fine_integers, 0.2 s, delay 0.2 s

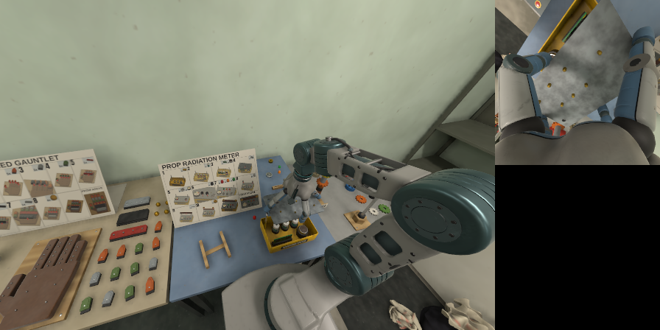R 343 -132 164, 0 0 -100, 100 1 0, 123, tips 0 -69 157, 114 0 147, 0 73 157, -113 0 147. Base. Camera 20 142 725, 71 -19 -68, -25 -97 0
34275,-13187,16380,-22050,-22364,80,12342,0,-6942,15743,11360,0,14690,0,7300,15746,-11304,0,14742,0,0,0

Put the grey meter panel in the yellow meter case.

32070,-12209,15800,-22053,-22363,79,10842,0,-5315,15752,10669,0,15157,0,4604,15737,-10945,0,14985,4,0,2
